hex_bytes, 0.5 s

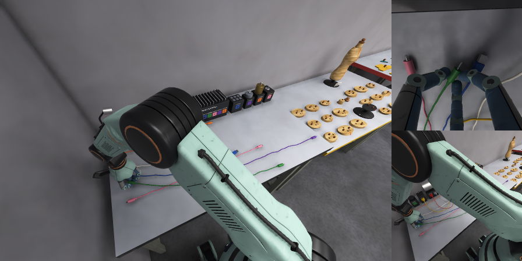R -288 656 288, 0 100 0, 13 0 99, 13, tips 0 -20 149, 10 7 147, -10 6 147. Base. Camera 681, 0 75 67, 100 0 0

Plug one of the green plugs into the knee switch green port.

8058007C6800800800EBC8008008008087EF80180D7FF7F5800800800
